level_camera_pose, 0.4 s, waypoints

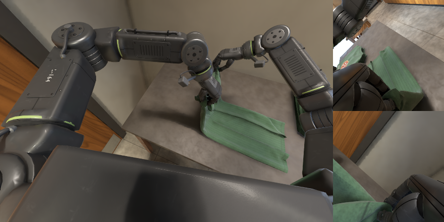R 235 353 428, -19 98 8, -90 -21 39, 2, tips 16 32 104, 17 46 107, 6 46 107, -11 39 102, -23 39 92. L 144 354 242, -6 100 3, -91 -7 40, 0, tips 11 -36 103, 14 -49 105, 3 -48 105, -11 -43 103, -24 -44 92. Base. Camera 585, 0 86 50, 100 0 0
R559588357481598508410479539002t500500500i500500500m500500500r500500500l500500500 L536588311494600503409493540000t500500500i500500500m500500500r500500500l500500500 B500500500

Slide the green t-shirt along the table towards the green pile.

R558588357481598508411480540000t501526487i499480491m499488494l500501500 L536588311494600503409494540000t505476487i503517493m501506496 B487453500
